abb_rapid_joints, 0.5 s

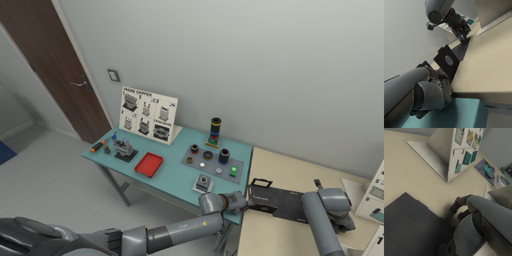R joints 10 20 -6 74 -12 -83 91, 513 -450 5, -2 8 -100, 9 -99 -8, 33, tips 18 13 110, 27 80 112, 6 44 75, -13 40 67. L joints 8 15 -56 85 6 -21 11, 460 -97 -12, 21 -26 -94, -59 74 -33, 0, tips 35 -77 95, 30 -111 120, 6 -40 65, -13 -37 59. Torso joints 818. Base. Camera 127 27 730, 71 24 -66, 32 -95 0
T_ROB_R: MoveAbsJ [9.6,19.9,-5.5,74.1,-11.5,-82.7,91.3], vmax, fine, tool0;
T_ROB_R: g_MoveTo 32.8;
T_ROB_R: Set_thumb [17.5,12.8,110.2];
T_ROB_R: Set_index [27.0,80.3,111.6];
T_ROB_R: Set_middle [5.6,44.0,74.7];
T_ROB_R: Set_ring [-13.1,40.3,66.5];
T_ROB_L: MoveAbsJ [8.2,14.8,-56.3,85.0,5.9,-21.4,10.8], vmax, fine, tool0;
T_ROB_L: g_MoveTo 0.0;
T_ROB_L: Set_thumb [35.3,-77.1,94.6];
T_ROB_L: Set_index [29.7,-111.4,120.1];
T_ROB_L: Set_middle [5.6,-40.4,64.6];
T_ROB_L: Set_ring [-13.0,-37.2,59.2];
Set_torso [817.7];
Set_base [0.0,0.0,0.0];

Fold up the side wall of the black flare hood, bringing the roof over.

T_ROB_R: MoveAbsJ [9.2,19.0,-6.0,77.0,-12.4,-85.1,91.0], vmax, fine, tool0;
T_ROB_R: g_MoveTo 32.9;
T_ROB_R: Set_index [27.0,80.3,111.9];
T_ROB_R: Set_middle [5.6,43.5,74.8];
T_ROB_R: Set_ring [-13.1,40.3,67.1];
T_ROB_L: MoveAbsJ [8.7,14.6,-56.7,84.1,6.2,-22.7,10.8], vmax, fine, tool0;
T_ROB_L: Set_thumb [36.1,-77.3,94.8];
T_ROB_L: Set_index [28.7,-98.4,124.1];
T_ROB_L: Set_middle [5.6,-40.4,64.5];
T_ROB_L: Set_ring [-12.9,-37.2,59.3];
Set_base [-0.1,0.0,0.0];
